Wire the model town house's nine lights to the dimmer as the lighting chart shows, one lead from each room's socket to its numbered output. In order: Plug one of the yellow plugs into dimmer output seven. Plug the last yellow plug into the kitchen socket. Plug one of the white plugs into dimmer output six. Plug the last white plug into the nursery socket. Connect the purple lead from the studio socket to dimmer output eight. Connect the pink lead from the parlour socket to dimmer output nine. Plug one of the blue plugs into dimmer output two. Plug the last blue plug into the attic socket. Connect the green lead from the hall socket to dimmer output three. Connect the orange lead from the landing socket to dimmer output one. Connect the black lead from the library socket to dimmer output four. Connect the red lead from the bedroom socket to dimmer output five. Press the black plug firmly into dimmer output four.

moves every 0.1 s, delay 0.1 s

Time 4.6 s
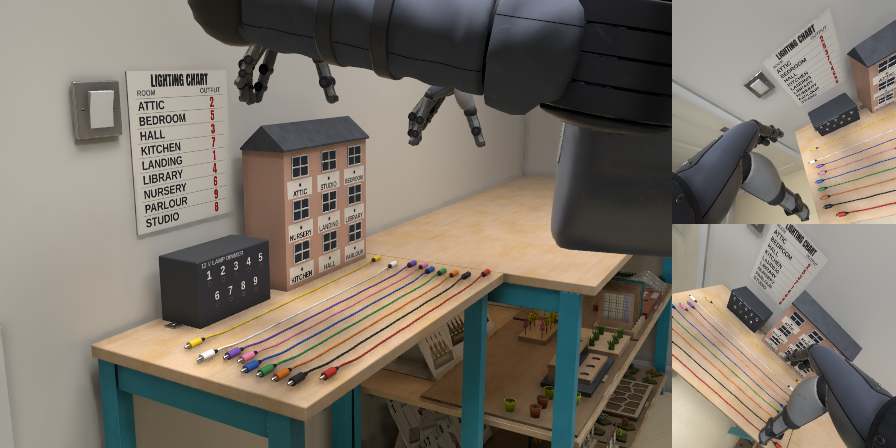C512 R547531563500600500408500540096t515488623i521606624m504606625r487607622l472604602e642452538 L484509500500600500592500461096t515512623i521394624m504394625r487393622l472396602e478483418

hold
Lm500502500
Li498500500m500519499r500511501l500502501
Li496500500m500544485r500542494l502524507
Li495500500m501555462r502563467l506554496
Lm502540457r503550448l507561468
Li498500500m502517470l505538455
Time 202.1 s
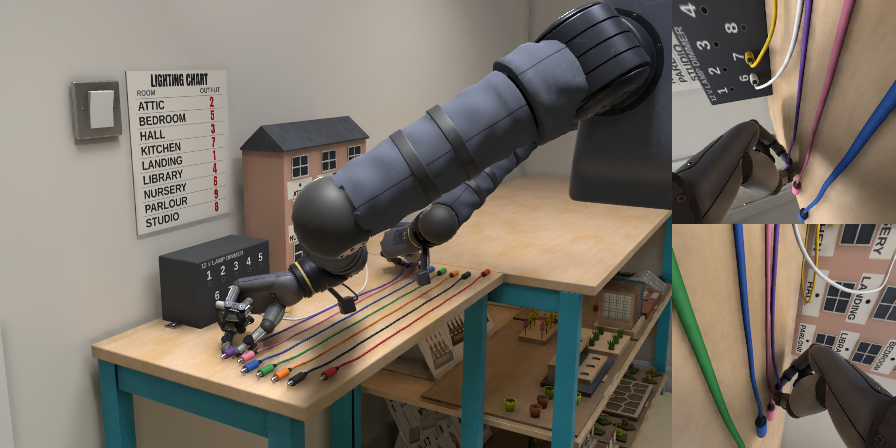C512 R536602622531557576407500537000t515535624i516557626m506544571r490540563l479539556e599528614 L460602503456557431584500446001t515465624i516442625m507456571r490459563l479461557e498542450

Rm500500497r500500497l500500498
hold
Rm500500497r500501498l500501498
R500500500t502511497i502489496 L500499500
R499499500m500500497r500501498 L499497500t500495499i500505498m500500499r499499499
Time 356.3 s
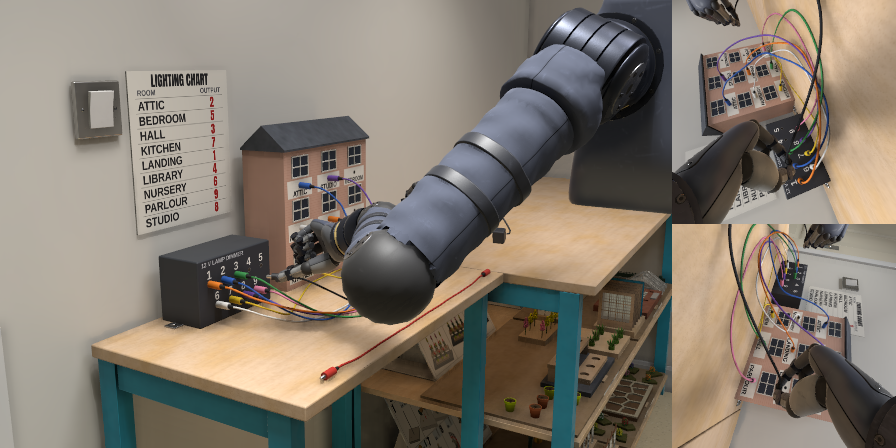C512 R533578617446547570418487445000t515537624i516558625m507545563r490543556l478542551e627500627 L478581531413546514484499401000t515463624i516441626m506455563r489457556l478459551e512551421

R486495513498487503500e520512500 L495499521500512500500t501490497i501510497
R486496513498487502500e516515499 L493499520500512500500t501491497i501509497
R486496512498488502500 L493500520500511499500t501492498i501508498
R488496511498490502500 L493501517500510500500t501491497i502509497l500500501
R489497508499491501500t501509497i501491497 L494502514500509500500t500493498i501508498
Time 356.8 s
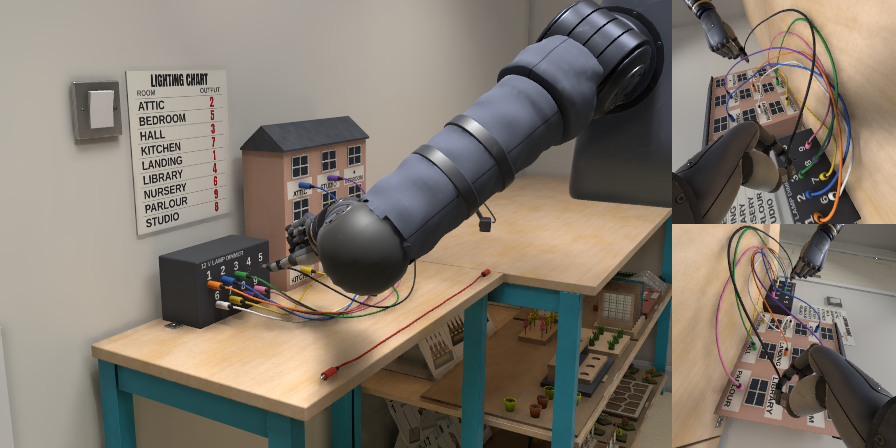C512 R525576623429546553434482427000t515537624i516558625m507545563r490543556l478542551e636506627 L474581543418547533463499407000t515463624i516441626m506456564r489457557l478459551e506545426

R490497507499493501500t501506498i501494498e495502500 L493502511501507499500t501491498i502509497r500500501
R491499506499494501500t501504499i501495499m500499502r500500501l501499501 L493505508501506499500t501494498i501507498m500500501
R492500505499495501500t501505499m500499503r500499502l501499502 L493506507500505500500m500500502r500501501l501500501
R492499505500496501500 L492505508500504500500r500501501
R494501504500497500500r500499502 L492506507500503500500m500500502r500501501l501501501
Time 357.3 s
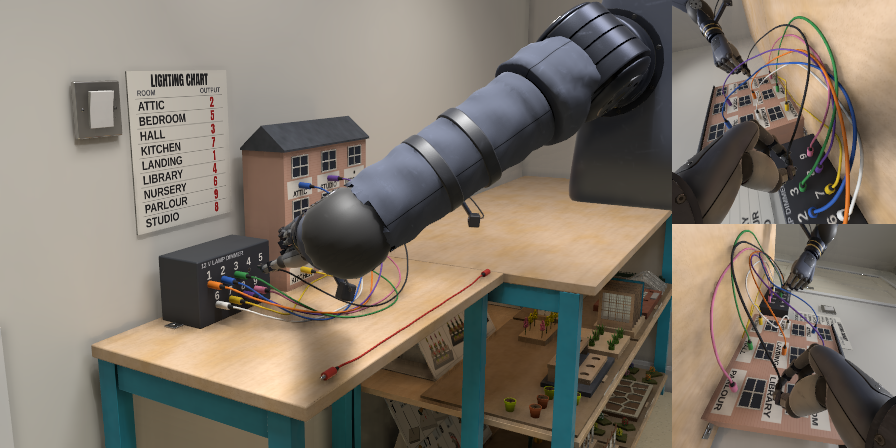C512 R520575627423546543443480420000t515536624i516558626m507544565r490542558l479541552e632506627 L471583549423547543452500412000t515464624i516441626m506456565r490458558l478459552e502542430

R495500504500497500500e492498500 L493506506500503500500
R496500503 L495505504
R497500503499499500500e497503500 L497504502500501500500
R498500501 L498502501500501500500
Rm500500501l500499501
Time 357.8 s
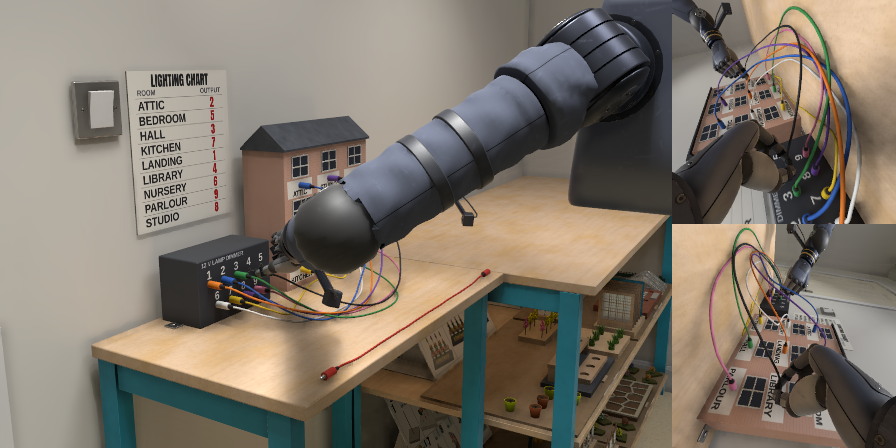C512 R517575629421546540446479418000t515536624i516558626m507544566r490541559l479541553e628505627 L468586552424547546448500414000t515464624i516441626m506456567r490459559l479460553e500541434

hold
hold
R499499500 L499499501
R498497500 L499498503
R498497499 L499499504
R499498499 L500499502
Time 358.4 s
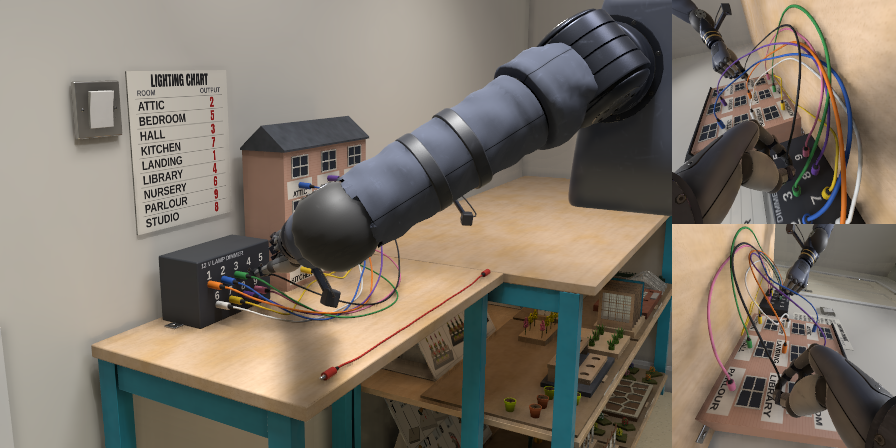C512 R517575629421546540446479418000t516536624i516558626m507544566r490541559l479540554e628505627 L467586553425547546448500415000t516464624i516441626m506456567r490459559l479460553e499541434

L500499501
hold
hold
hold
R500499500t501507498i501493498l500501500 L499499500t501492498i501508498
Rm500500499r499501499l500501499 Lt501491498m500500499r500499500l500499500
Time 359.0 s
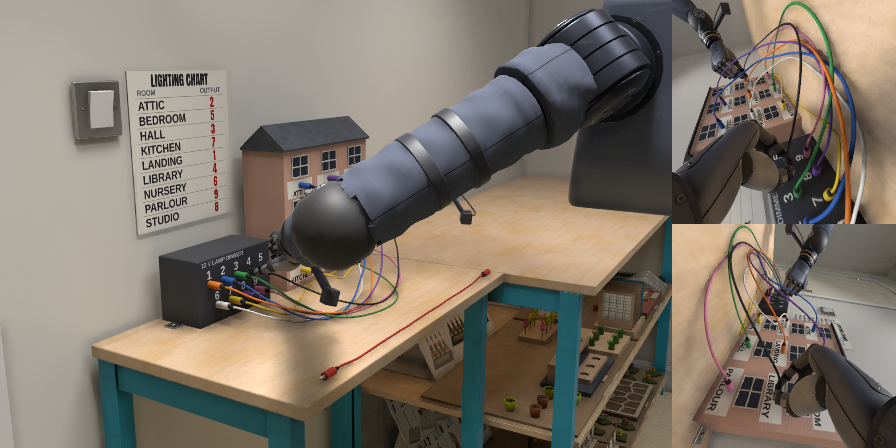C512 R516574629421546540446479418000t516536624i516558626m507544566r490541559l479540554e628505627 L467586553425547546448500415000t516464624i516441626m506456567r490459559l479460553e499541435

R499499501t501508498i501492498 L498500500i501509497r500499499
R498500501r500501499 L497500501m500500498l500499499
R498500501i501492497m500500499r500500499 L497499501
R497500502 L497500501
R497500503 L496500501t500490497i502510497r500500499
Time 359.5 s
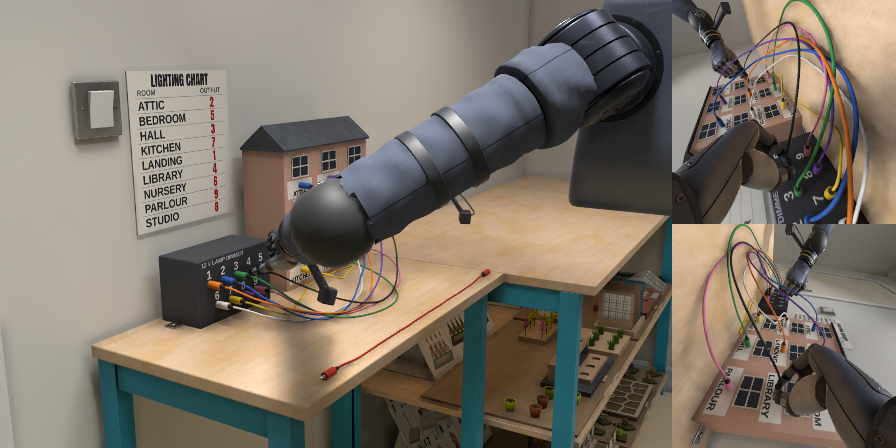C512 R516574629421546540446479418000t516536625i516558626m507544565r490542558l478541553e627505627 L466586554425547546448500415000t516464625i516442626m506456565r490458558l478459552e499540435

R496500503 L496500502t500488496i502511496m500500499l500500499
R496500503t500510497i501491497m500500499r500500499l500500499 L495501502t500486495i502513495r500499498
R495500503t500511496i501489496r500501498 L494501502t500485495i502514495m500499498
Rt500513496i502488496m500500498l500501499 Lt500484494i502516494
Rt500514495i502486495 Lt500484494i503517494
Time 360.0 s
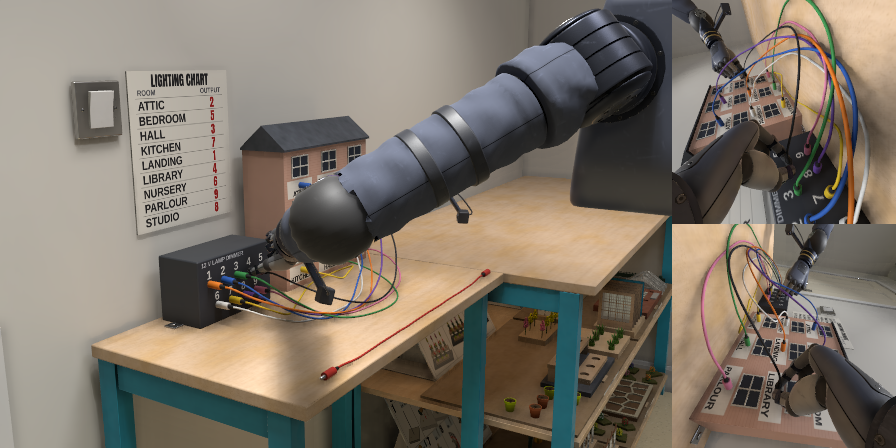C512 R515574630421546540447479418000t517537624i516557625m507545564r490543557l478541552e626505627 L465586554425547546448500415000t516463624i516442626m507455563r490457556l478459551e498540436

Rt500515494i503485494l501501499
Rt500516494i503484494
Rt500517494i503483494 Lt500483494i503518493
R497500503i503482493 L496501502t500482493i503519492
R496500503 L495501502
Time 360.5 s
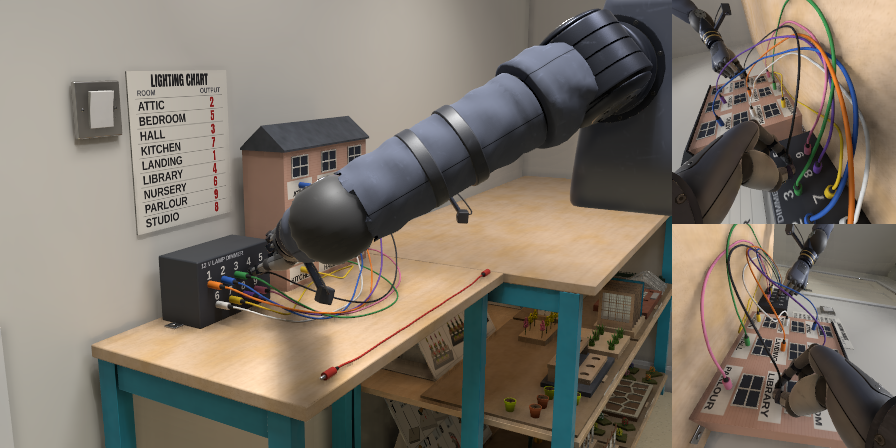C512 R515574630421546540447479418000t517537624i516558626m507545563r490543556l478542551e626505627 L465586554425547546448500415000t516462624i517442626m507455563r490457556l478459551e498540436

R496500504t500517493 L494501503
R496500504
hold
hold
hold
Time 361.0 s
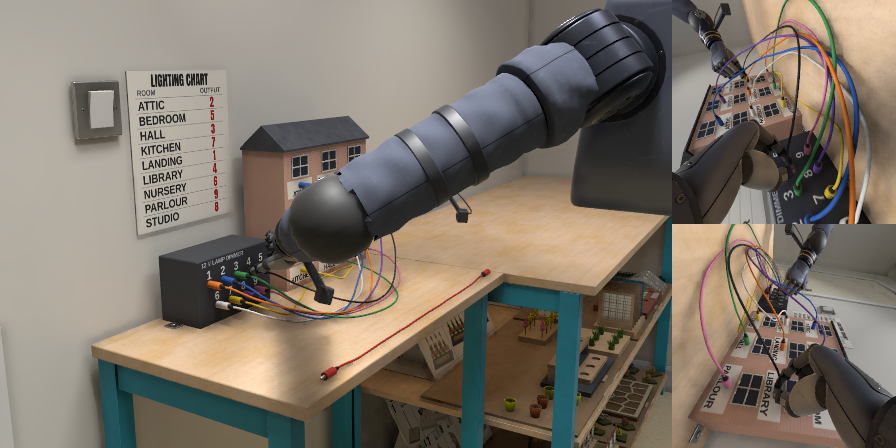C512 R514574630421546540447479418000t517538624i519558626m507545563r490543556l478542551e625505627 L465586554425547546448500415000t516462624i517442626m507455563r490457556l478459551e498540437

R495502503t500518494i500480492 L494501503t500481493i503520492
R495502504t501518493 L493501503
L493501503
R494502504i504480492 L493501503
R494502504 L493501504
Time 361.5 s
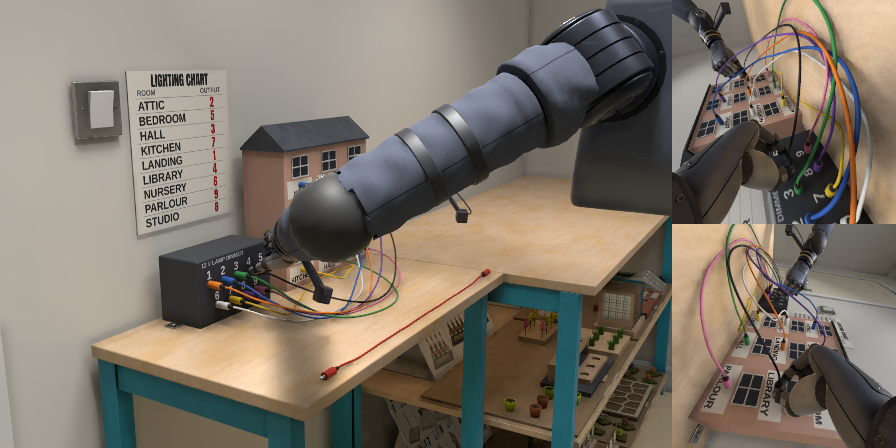C512 R514574630421546540447479418000t517538624i516558626m507544563r490543556l478542551e625505626 L464585554425547546448500415000t515462624i521442626m507455563r490457556l478459551e498539437

R494501505
Rt498518493 Lt504481493
hold
R495503504
Rt501517494
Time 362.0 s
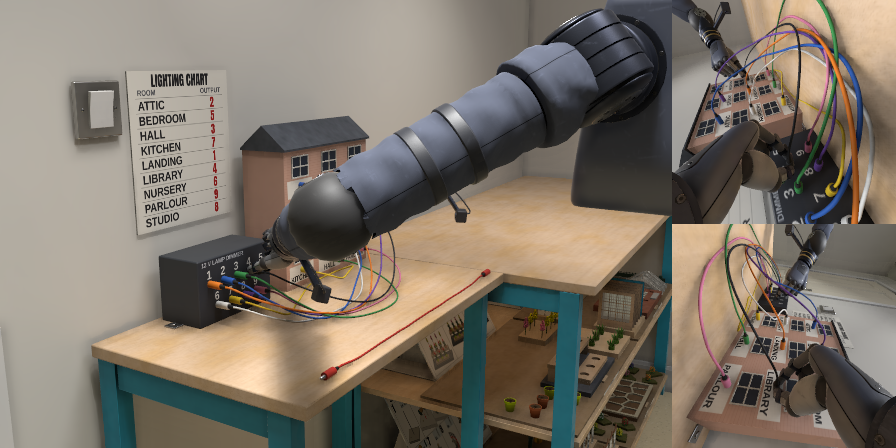C512 R514573630421546540447479418000t514540623i520556626m507544563r490543556l478542551e624505626 L464585555425547546448500415000t515462624i521443626m507455563r490457556l478459551e497539438

Lt505481493
Rt505509497
R501504504t505508497 Lt504485495i498517494
R502503503501500500500t505503499i499490495m499500502r500499502l500499501 L496502503t501495498i499505498
R503502502t504492502i498500499m499499507r500496504l500499503 L497502502t500501500i501499500
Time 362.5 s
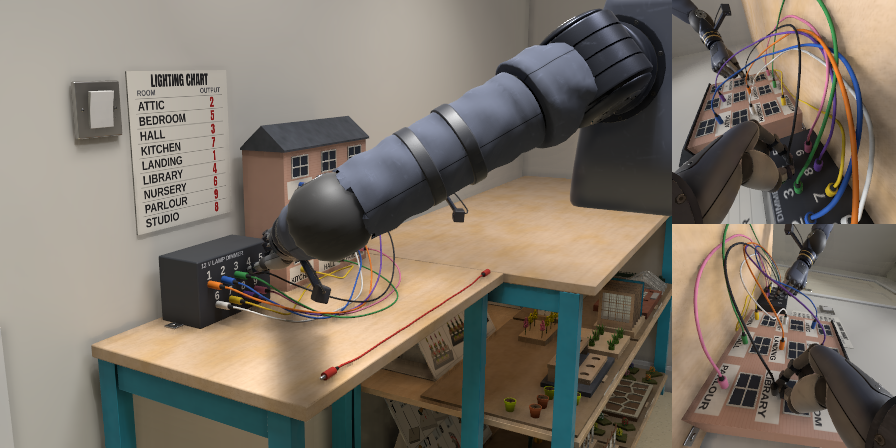C512 R513573630420546540447479418000t512547621i520552624m507544563r490543556l478542551e624505626 L464585555425547546448500415000t515462624i518442626m507455563r490457556l478459551e497539438

R504502500502501502500t504485504i497508501m500499509r500498508l501498507 L499502501t500502500i502498500
R504502499502502504500t504486503i498509501m500501507r500499507l500498504 L500501500t500503500i501497500
R504503497502501504500t502490502i497508501m500500505l500499502 L502500499i501497500
R503502497503501504500i499503500m500500502r500500502l500500502 L502500498i501498500
R501501497503501504500t500499500i499501500m500500501r500500502 Lt500501500
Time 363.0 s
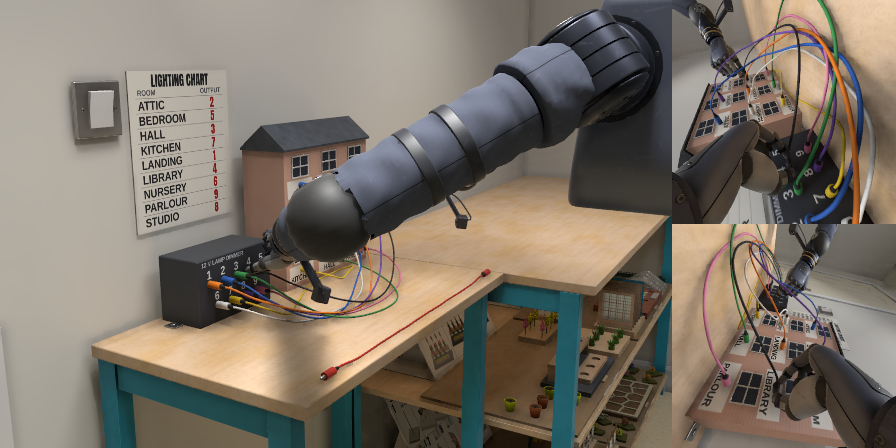C512 R515574630419540543447479418006t515532624i516562625m506544573r490540565l478540557e628508627 L464586555425547546448500415005t514467624i521438626m507455563r490457556l478459551e498539437

R501502498503501504500m500500501r500500501 Li499500500m500501502r500501501l500501501
R501502500503501505500l500500501 Li497500500m500501505r500500503l500501504
R501503500502501504500 Lt501501500i497500500m500500506r500501504l500501503
R500501500502501503500l500499501 Li497500500m500500506r500501503l501501506
R500500499501500501500 Li497500499m500500506r500503504
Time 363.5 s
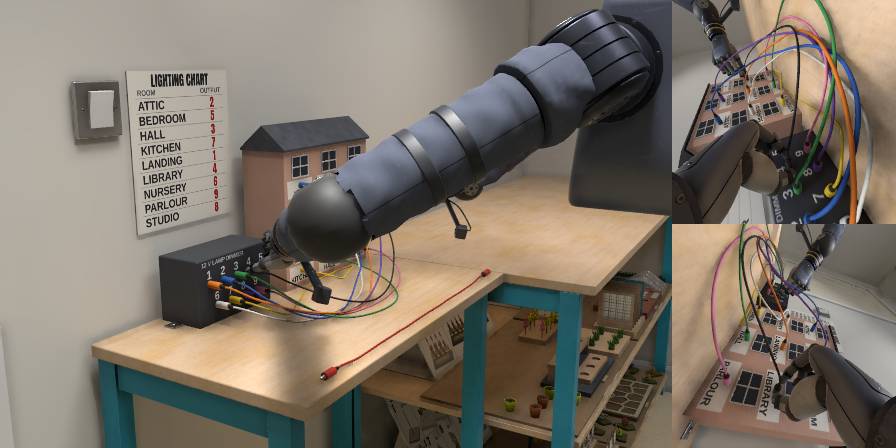C512 R515575629417531546447479418007t515531624i515562625m506544575r490540566l478540559e629513626 L464586555425547546448500415006t515468624i518438626m507455568r490458560l478460555e498539437

Lm500501505r500502504l501501504
Lm500500502r500502503
Lm500500501r500500502
R499501500 Lm500500501r500500502
R499503500
Lr500499501
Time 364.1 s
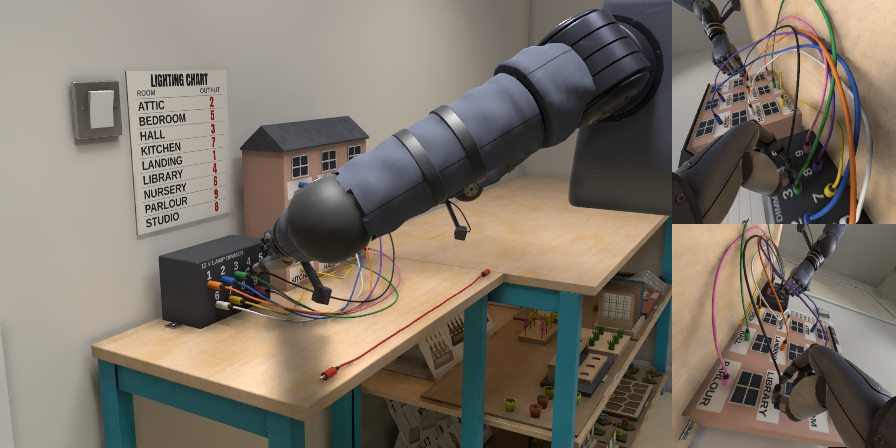C512 R515575629417531546447480418007t515531624i515562625m506544575r490540566l478539560e629513626 L464586555425547546448500415006t515468624i516438625m507456573r490460565l479461559e498540437

hold
hold
Rt500505500i501496500
hold
Rt500505500i500495500
Rt500499500i500496500
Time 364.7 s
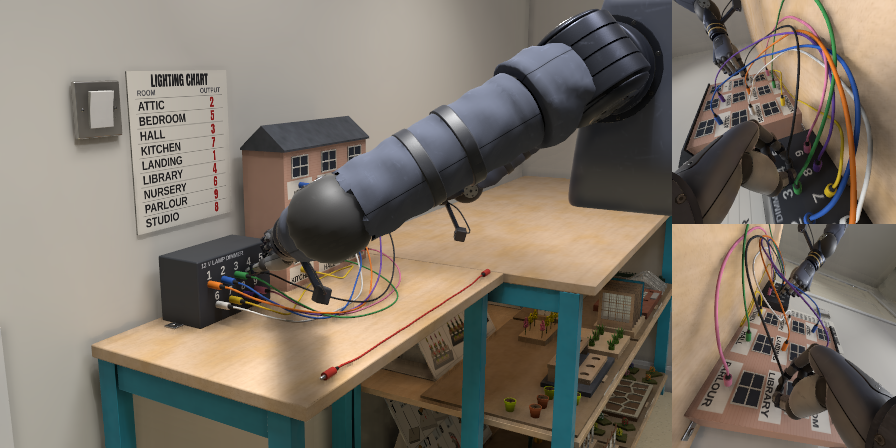C512 R515575629417531546447480418003t515534625i516559625m506544575r490540566l478539560e629514626 L464586555425547546448500415006t515468624i516438625m507456574r490460566l479461559e498540437

Rt500503499i500498499
Rt501508498i501494498m500500498r500500498l501500499
Rt501513496i501491496m500500497r500500497l501500497
Rm500500497r500500497
Ri502490497m500500497r500500497l501500497
Rm500500497r500500497l501501497
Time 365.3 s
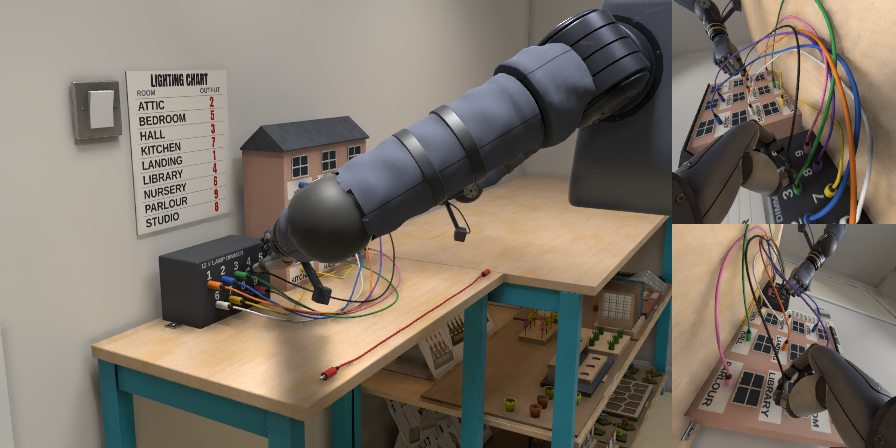C512 R515575629417531546447480418000t515536624i516558625m506544572r490540563l479539557e629514626 L464586555425547546448500415006t515468624i516438625m507456574r490460566l479461559e498540437

Rm500500497r500500497
Rm500500497r500500497l500500498
Rm500500497r500501497l500500498
hold
Rm500500497r500501498l500501498
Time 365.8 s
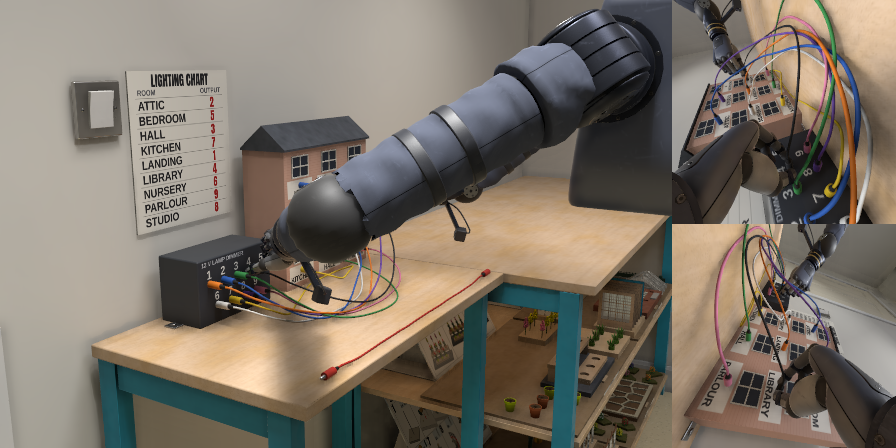C512 R515575629417531546447480418000t515536624i516558626m507544567r490540559l479540553e629514626 L464586555425547546448500415006t515468624i516438625m507456574r490460566l479461559e498540437

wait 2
R499499501t501515495i502485494m500501498r499501499l500501499
Rt502518494i503482493
R499499501r500501499
R499499502r500502499
R498500502
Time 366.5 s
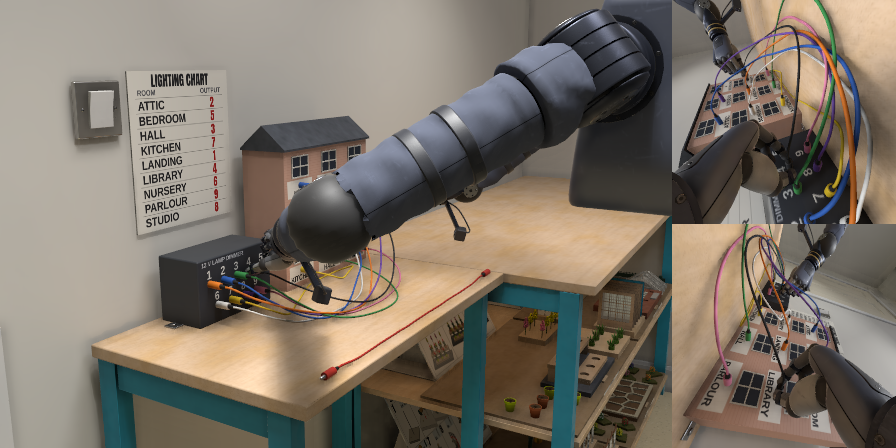C512 R514575629417531546447480418000t515536624i518557625m507545563r490542556l478541551e629513626 L464586555425547546448500415006t515468624i516438625m507456574r490460566l479461559e498540437

R496500502
R495500502
R495499503 L499500500
R495499503
hold
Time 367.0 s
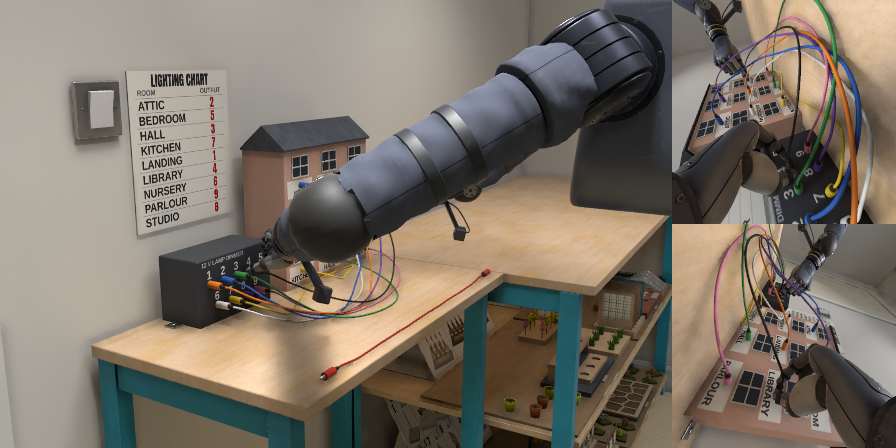C512 R514575630417531546447480418000t516537624i519557626m507545563r490543556l478541551e628513626 L464585555425547546448500415006t515468624i516438625m507456574r490460566l479461559e498539437

hold
R495499503t502519493i501480492
R495498504i501480491
Rt503520492
R495498504
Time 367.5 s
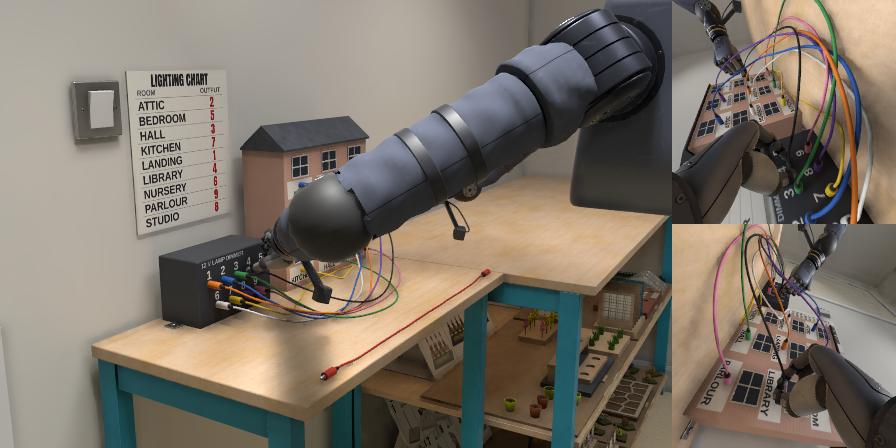C512 R514575630417531546447480418000t516536624i517557625m507545563r490543556l478541551e628513626 L464585555425547546448500415006t515468624i516438625m507456574r490460566l479461559e498539437

R495499504
R495499504
hold
R496498504 L500501501
hold
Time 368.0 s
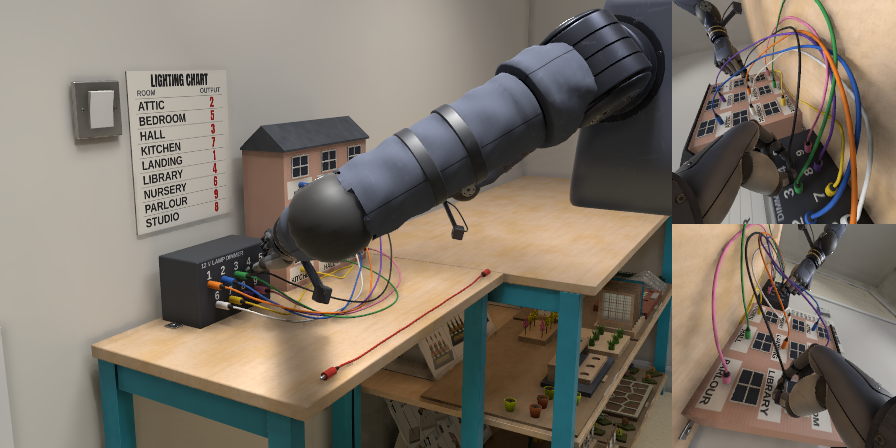C512 R513575630417531546447480418000t517536624i516557625m507545563r490543556l478541551e627513626 L464585554424547546448500414006t515468624i516438625m507456574r490460566l479461559e498539437

R496499503 L499501500
hold
hold
R497499503t500515495i502485495 L500501501
R498499502t500505498i501495498 L501500500
R500499501t500499500i500501500 L502500499
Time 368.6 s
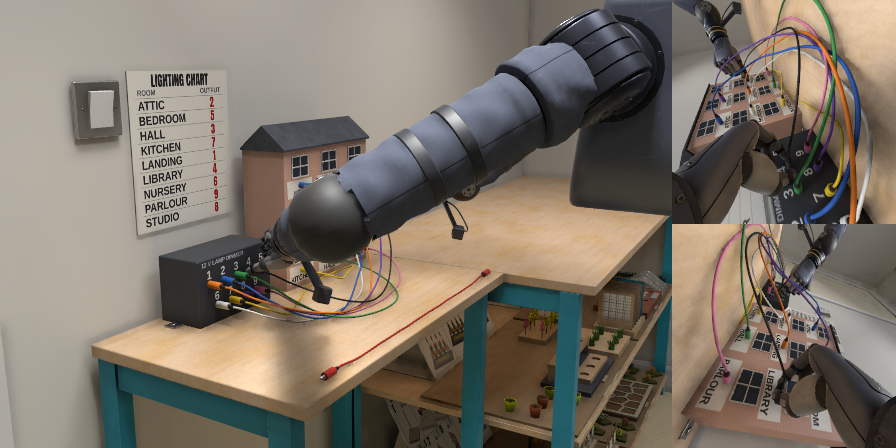C512 R514575630417531546447480418000t516536624i516557625m507545563r490543556l478541551e627513626 L464585555425547546448500415006t515468624i516438625m507456574r490460566l479461559e498539437

R502498499t500498500i500502500 L502500498
R505497498t500497500i499502500 L503498498
R506495498500501500500i500501500 L504496498
R508493498500502500500t500499500 L506494497500499500500
R508492498500502500500i500501500m500500502r500499502l500499501 L507492496500498500500
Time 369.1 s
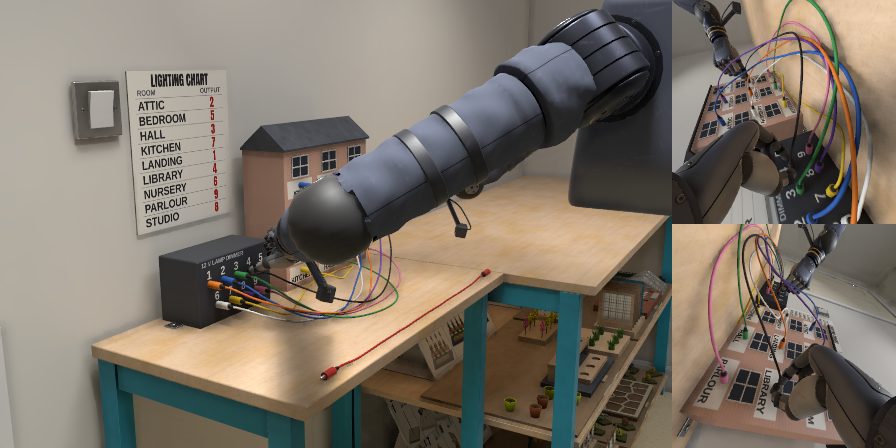C512 R515573630417531547446480418005t516532624i516560625m507545563r490543556l478541551e630513626 L466584553424547546448500414006t515468624i516438625m507456574r490460566l479461559e498539435

R508492498500502500500t499500500m500501504r500496504l500498505 L508491496500497501500
R509491498500503500500i499501500m500500505r500499505 L509491495500497501500
R510493496500503499500t499500500m500498508r500499503 L510492494500497500500
R510495495500504499500i500501500m500497505r500501504l501500502 L510492493500496500500
R511497494500506499500m500499504 L510494490500494500500
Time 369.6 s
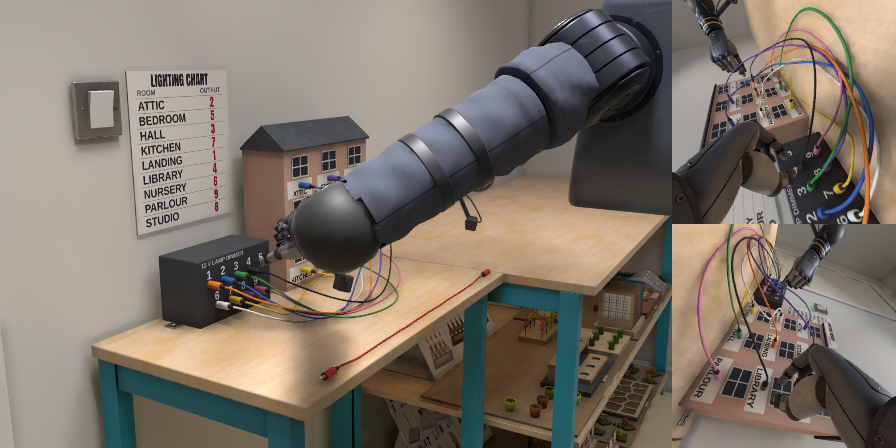C512 R521569628420531551442480421005t515532624i515561625m507544571r490541561l478539556e638512626 L471580551422547541453500412006t515468624i516438625m507456574r490460566l479461559e500541432

R513499493500507499500m499500502r500501503l500500502 L510496487500492501500
R514501491500510499500r500500502l500500502 L510497483500490501500
R515502490500512499500m500500502 L509498479500488501500
R516503490500514498500r500499501l500500502 L509499477499486501500
R517505490500516498500r500499501 L509499476499484501500
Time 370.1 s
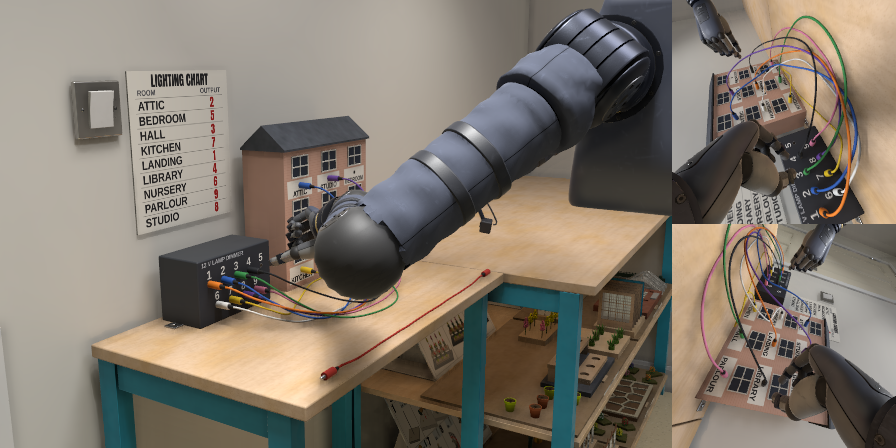C512 R529569624431533565428481433006t515532624i516562625m506543574r490541565l478539558e645513626 L476578541415546526470499405006t515468624i516438625m507456574r490460566l479461559e505546427

R517508490500517497500e493500501 L510501476500483502500
R517510490499517497500l501500500 L510502475500483502500
R517509490500517497500 L510503474500483501500
R518510489500518497500 L509505474499482501500
R517509488500518497500 L509506475499482502500e512514502
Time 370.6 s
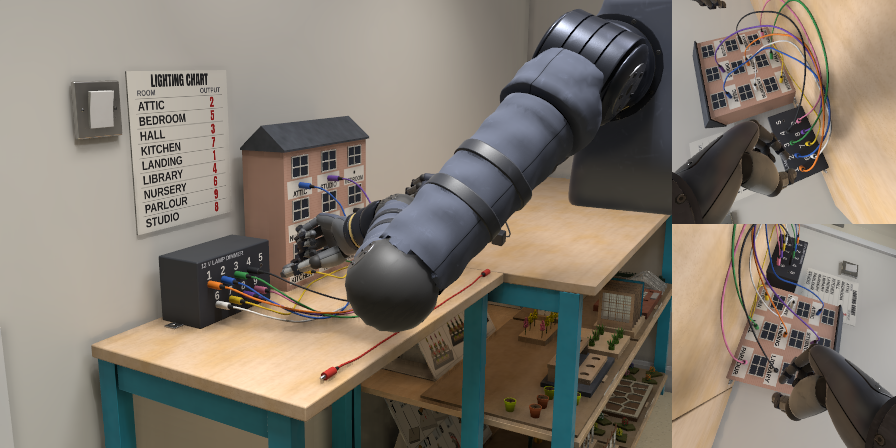C512 R539574619457537583410485460006t515532624i516562625m507543575r490540566l479539559e641515626 L481579525410544498502499400006t515468624i516438625m507456574r490460566l479461559e513554423

R517508489500517497500 L508507475499483502500
R516508491500516498500e480513497 L507507477499484501500
R515508491500515498500 L507507479499485501500
R514508491500514498500 L507506481500486501500
R514510492500514498500 L507506483499486501500
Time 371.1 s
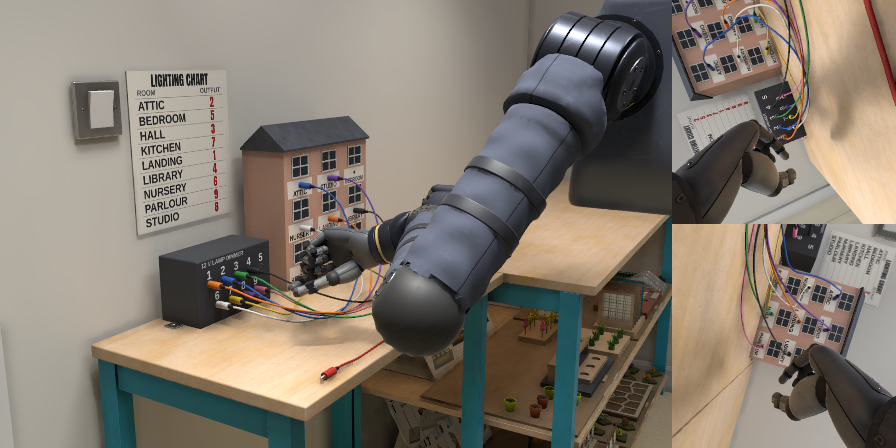C512 R550579614486539591401490489006t515532624i516562625m507543575r490540566l479539559e632523624 L485582511414542470532498405006t515468624i516438625m507456574r490460566l479461559e520561424

R515512493500514498500 L508508483499486502500
R516513492500515498500 L508510482499486502500
R516513491500515498500 L508511481500486501500
R515513491500515497500 L508511480500485501500
R514512491500515498500 L508512480499485501500
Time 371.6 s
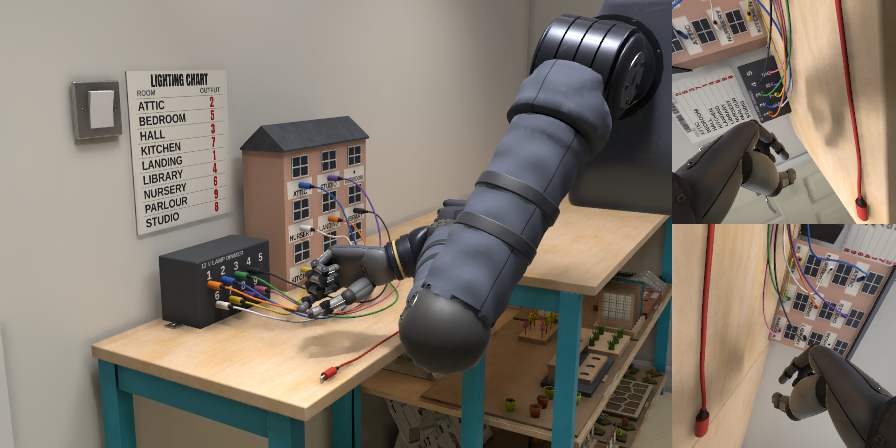C512 R560585610513539591402494517006t515532624i516562625m507543575r490540566l479539559e624534620 L489587500424540448556499417006t515468624i516438625m507456574r490460566l479461559e527567426

R514512490500514498500e501531484 L508512481499486501500
R513512491500512498500e522547475 L508511483499487501500e521512502
R514512494500512498500e533551467 L508510484500488501500e526514502
R515511496500511498500e529543466 L508510485500489501500e526512502
R513511496501510499500e522534468 L507509487500490501500e525511503
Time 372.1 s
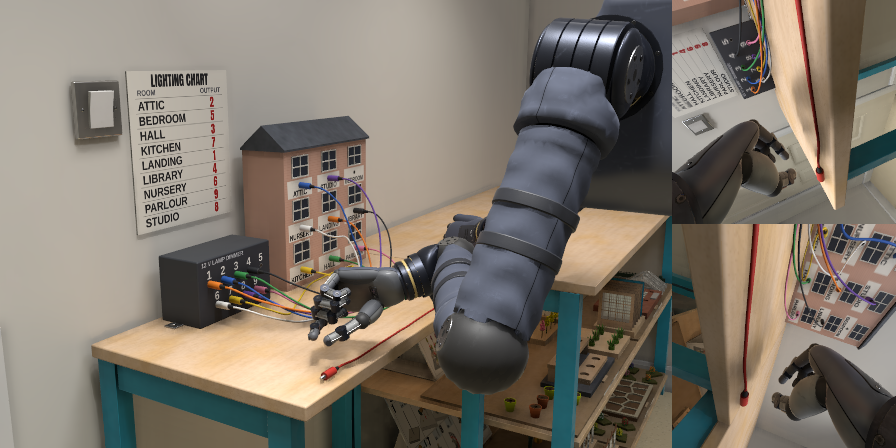C512 R568592605537539584409498541006t515532624i516562625m507543575r490540566l479539559e630554608 L494593489439539431575499434006t515468624i516438625m507456574r490460566l479461559e537573427

R509510496501509499500e515527472 L505509488499491501500e521509503
R508508496500507499500e511520476 L503507489499493501500e516506502
R506506497500505499500e508513482 L502505493500495500500
R504504498501503499500 L503503496500497500500e511503502
R502502499e502504494 L501501498500498500500
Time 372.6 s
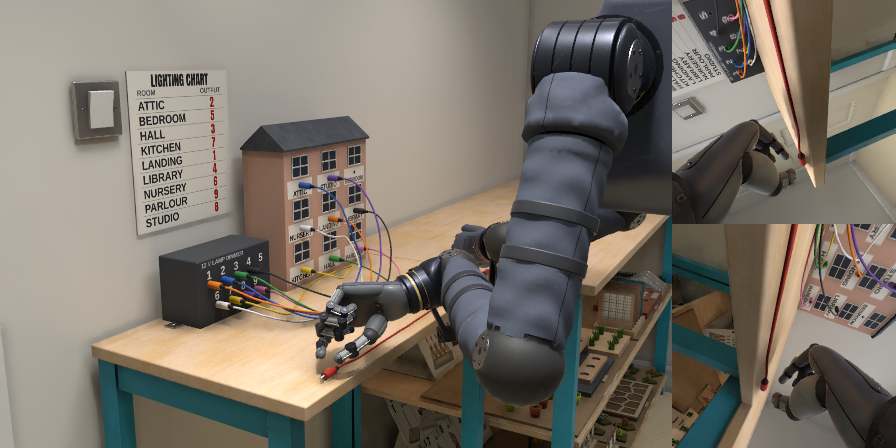C512 R573597603550538578416500554006t515532624i516562625m507543575r490540566l479539559e638568593 L497597483449538423584500445006t515468624i516438625m507456574r490460566l479461559e547577428

hold
hold
hold
R499503500500501500500 L500502502500499501500e505503504
R498506500499502500500e499506492 L499504504500498501500e509505508
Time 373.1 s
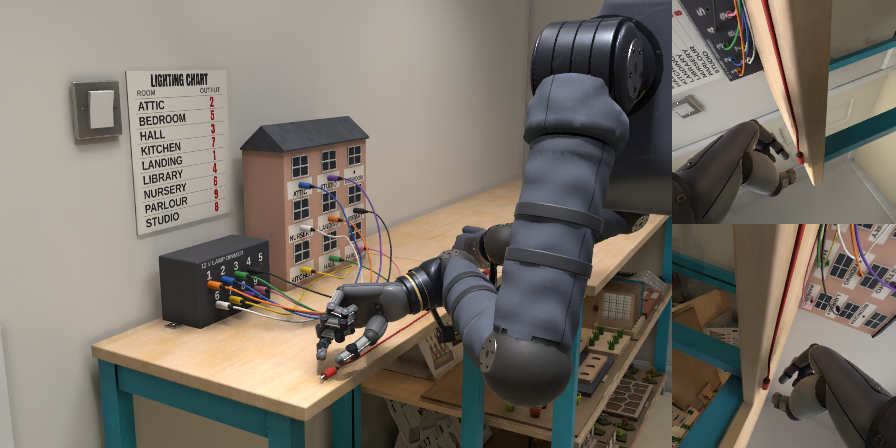C512 R574597603550537578416499554006t515532624i516562625m507543575r490540566l479539559e638569592 L497597483450538422584500446006t515468624i516438625m507456574r490460566l479461559e549577428

R498508499 L499507503e510505508
R499510499500501500500e502506490 L499508502500499500500
R499508500e503506489 L499507501e510503504
R499505500 L499506501
R500504500e503504493 L500505500e510502502
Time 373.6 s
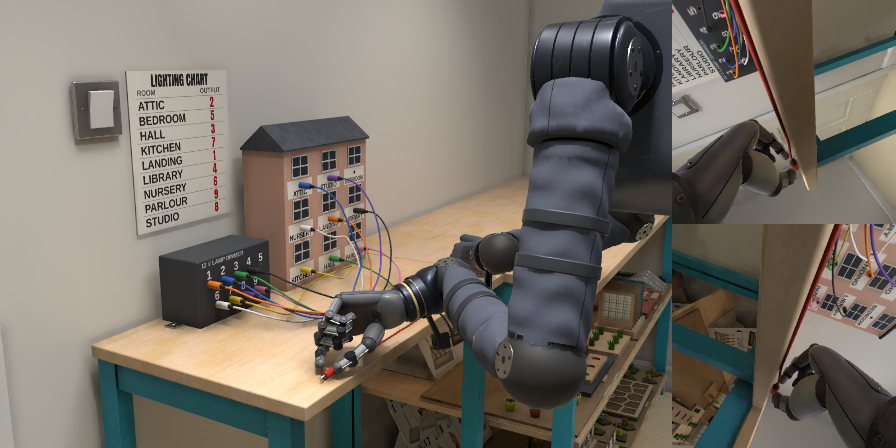C512 R573601603552538576417500556006t515532624i516562625m507543575r490540566l479539559e639572587 L497601484452537421586500448006t515468624i516438625m507456574r490460566l479461559e554580432

R500504500 L500503500
Re504504492 L501502500e507501502
R500501500 L500501500
Rt500499500i499500500
hold
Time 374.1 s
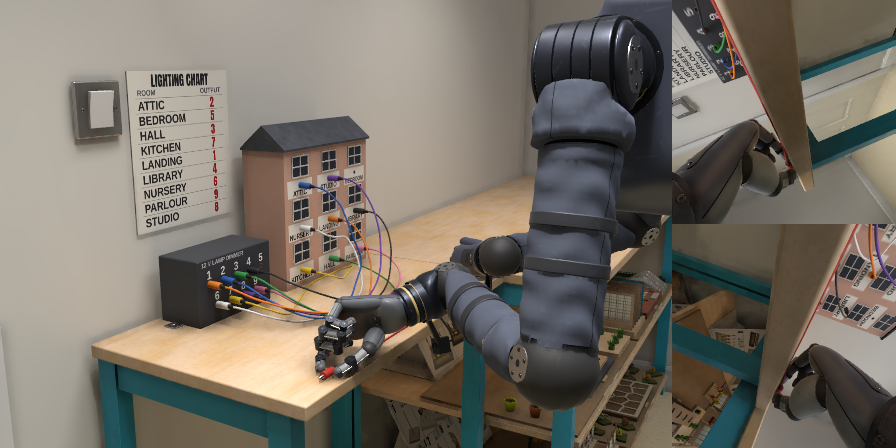C512 R573603603552538577417500556006t515532624i515562625m507543575r490540566l479539559e640574584 L497602484452537421586500448006t515468624i516438625m507456574r490460566l479461559e558580433

hold
Rt500505500i500495500e503503495 Lt500495500i500504500
R501500501i501495500 L500501500
Ri501494500e503502495 Lt500495500
Rt501501500i501498500 Lt500499500i500501500
Rt501505498i501494498m500500499r500500499l500500499 Lt501495498i501505498m500500499r500500499l500500499
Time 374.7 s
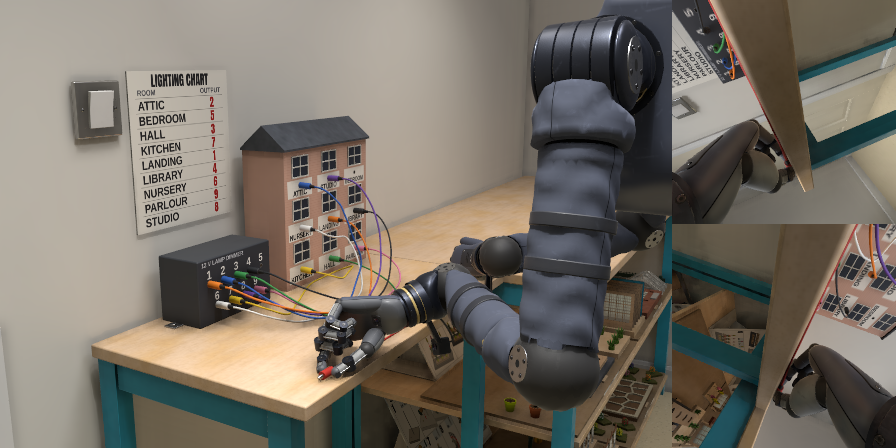C512 R573603603552538577417500556001t514535625i516559626m507543575r490540566l479539559e642575582 L497603485452537421586500448002t515465625i516440625m507456574r490460566l479461559e558581433

Rt501507498i501492497m500500497r500500497l500500497 Lt501493498i501507498m500500497r500500497l501500497
Rt501507498 Lt501492498i501507498
Rt501508498i501492497m500500497r500500497l500500497 Lt501493498m500500497r500500497l501499497
Rt501506499i501494499m500500497r500500497l500500498 Lm500500497r500500497l500500497
Rt501504499i501495499m500500497l500501498 Lm500500497l500500498
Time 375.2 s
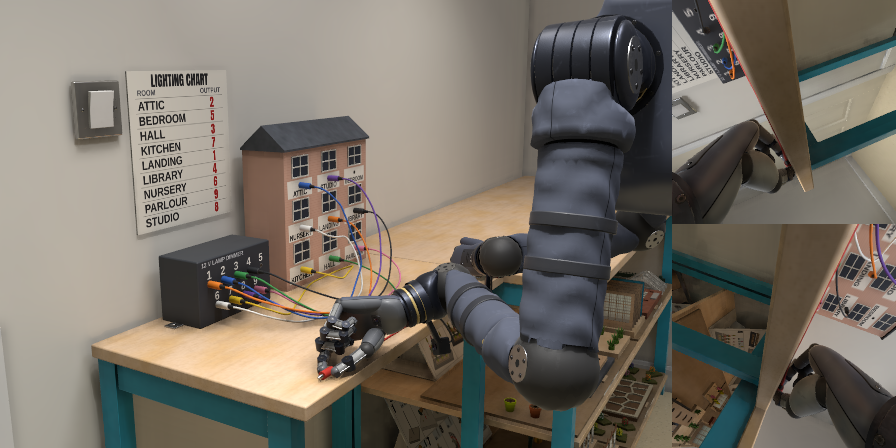C512 R573603603552538577417500556000t515536624i516558626m507543571r490540562l479539556e642575582 L497603485452537421586500448000t515464624i516441625m507456571r490460562l479461556e558580433

Rm500500497r500501498 Lm500500497r500500497l500499498
Rt501505499
Rt501507498i501492497r500501500 Lt501492497i501508497m500500497r500499498
R500499500t501510497i501490496m500501498r500501499l500500499 L500498500t502489497i502510497m500500497r500499498l500499498
R500497501t502511496i502489496m500500497r500501498l500501498e503502496 L500495500m500500497
R500494501500499500500t501508498i501493498m500500497 L500492501500501500500i502510497m500500497r500499498
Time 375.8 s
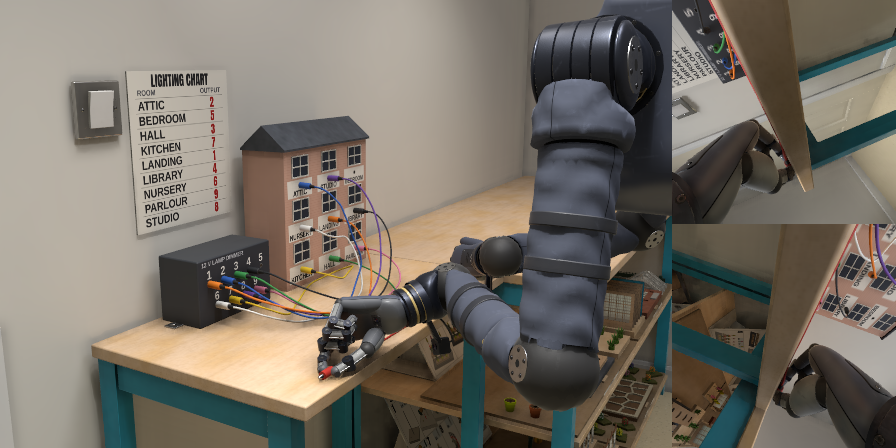C512 R573603603552538577417500556000t515535624i516558626m507544567r490542560l479540554e642575582 L497602485452537421586500448000t515464624i516442625m507456566r490459558l479459553e558580433

R499491499500498500500t501505499i501495499m500500499e504502495 L500489501500502500500i501511496m500499498l500499499
R499490499500498500500e504503493 L501487501500502500500r499499499
R499490498500498499500i501494498m500500501r500500501l500499501 L501487501500502500500r499499499e505501500
R498489499501497500500e503501496 L501489502499502500500e510501501
R498489500501497500500 L502491504499503500500
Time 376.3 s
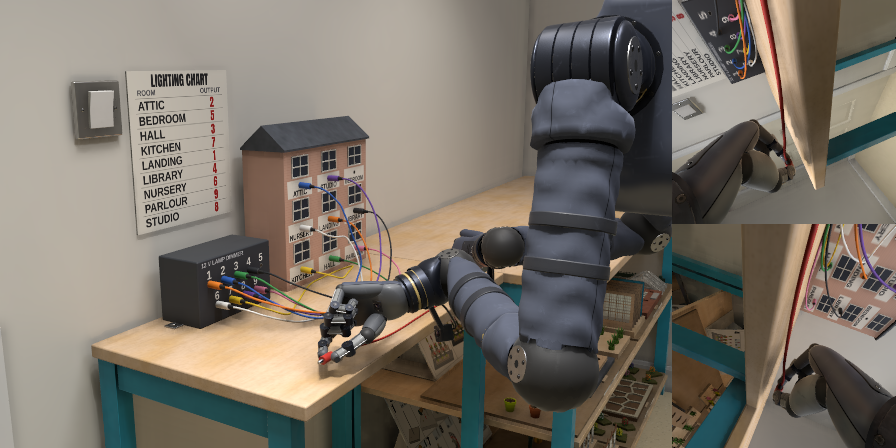C512 R573598603550538578416500554001t515535625i516558626m507544565r490542558l478541553e644576579 L497596485450538422584500446000t516463624i516442625m507455563r490458556l478458551e559581432

R497488499500496500500e505501496 L501493506500504501500
R496487500500494500500 L500494508500505500500
R494487501500492501500e508500498 L499494511500508500500
R491487504500490501500 L498494514500510500500
R488486505500488501500 L496493516500512500500
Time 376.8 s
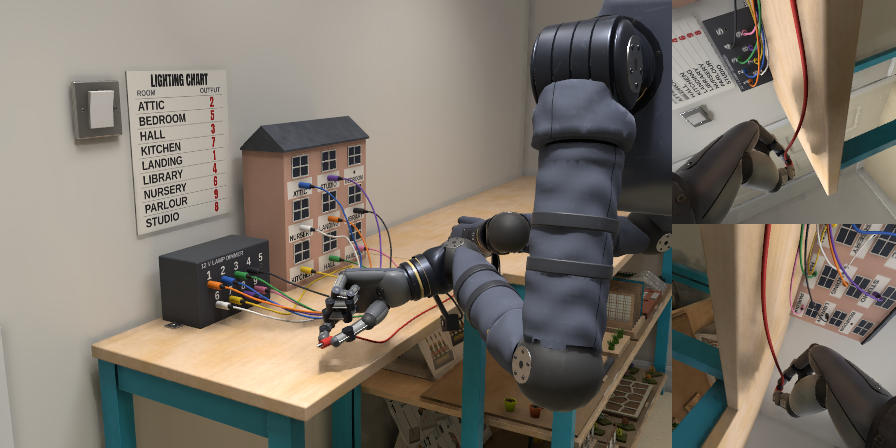C512 R570591603541538583411500545001t515535625i516558626m507544566r490542559l478540553e647576578 L497592489442537427578500438000t516463624i516442625m507455563r490457556l478458551e559580432

R486486507501486501500 L494492518500514500500
R486486508501485502500 L495492520499516499500
R486485508500484502500 L495492522499517499500
R486484508500483502500 L493492522500517500500
R486484509500482502500t501507498i501494498m500500501 L491492522500518500500
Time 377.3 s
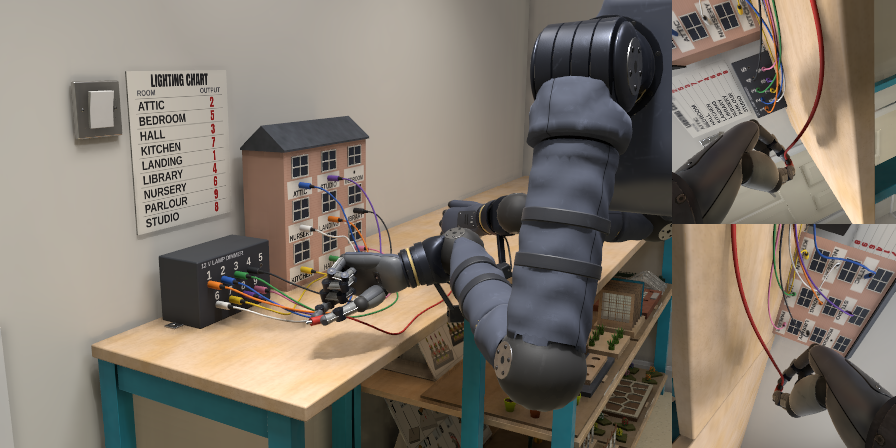C512 R562583607517538591402497520001t515535625i516558626m507544566r490542559l478540553e651570587 L494588501425537445558498419000t516463624i516442625m507455563r490457556l478458551e553579429

R485484509500482502500t500508497i501493498 L491492523499519499500
R483484509500482502500t500509497i501491497m500500499r499500499l501501499 L491492523500518499500
R482484511500482502500t500510497i501490497m500501498r499501498 L491492523500518500500
R483485511500482502500t501511497i501489496m500500497l500501498 L492493523499518500500
R483486510500483502500t502512496i502488496m500501498r500501498 L493494522500516499500
